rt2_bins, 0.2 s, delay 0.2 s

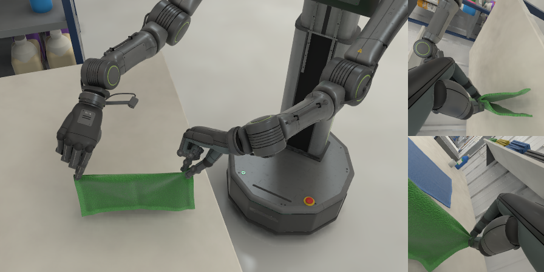R 974 -286 178, 45 -10 -89, 82 45 37, 0, tips 17 47 148, 19 64 150, 8 53 74, -12 51 67, -26 50 60. L 836 -61 177, 48 -33 -81, 39 91 -14, 0, tips 17 -45 149, 20 -63 150, 8 -54 75, -12 -51 66, -26 -50 60. Camera 1467 323 1120, -59 -32 -74, -48 87 1

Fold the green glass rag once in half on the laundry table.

0 128 128 128 128 128 128 255 128 128 128 128 128 128 128 128 128 128 128 128 128 128 128 128 128 128 128 128 128 255 128 128 128 128 128 128 128 128 128 128 128 128 128 128 128
